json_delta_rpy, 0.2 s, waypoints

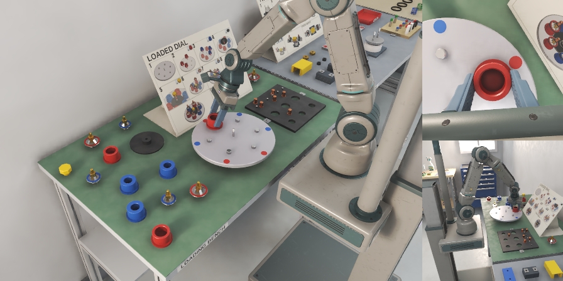R 474 166 80, 16 30 -94, 87 -50 -1, 47. Base. Camera -231 971 885, 51 -57 -64, -74 -67 0

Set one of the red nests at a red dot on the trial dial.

{"arm": {"position": {"x": -0.1, "y": 0.1, "z": -2.9}, "rotation": {"roll": -0.1, "pitch": 0.0, "yaw": 0.0}, "grip": 0.34}}
